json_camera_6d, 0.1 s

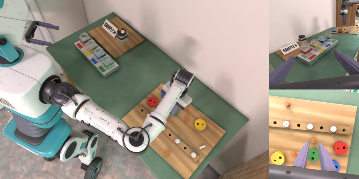R 168 106 1004, -8 58 81, -68 -63 38, 30. L -488 -323 1245, 97 19 12, -10 84 -53, 128. Base. Camera 996, 0 -54 -84
{"right": {"position": [0.168, 0.106, 1.004], "rotation": [-0.729, 0.520, -0.445, -0.680, -0.625, 0.383], "gripper": 0.030}, "left": {"position": [-0.488, -0.323, 1.245], "rotation": [0.207, -0.506, -0.837, -0.098, 0.840, -0.533], "gripper": 0.128}, "base": [0.000, 0.000, 0.000]}

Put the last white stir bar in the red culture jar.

{"right": {"position": [0.204, 0.140, 0.991], "rotation": [-0.793, 0.472, -0.385, -0.607, -0.672, 0.425], "gripper": 0.030}, "left": {"position": [-0.488, -0.323, 1.246], "rotation": [0.207, -0.507, -0.837, -0.099, 0.840, -0.534], "gripper": 0.128}, "base": [0.000, 0.000, 0.000]}
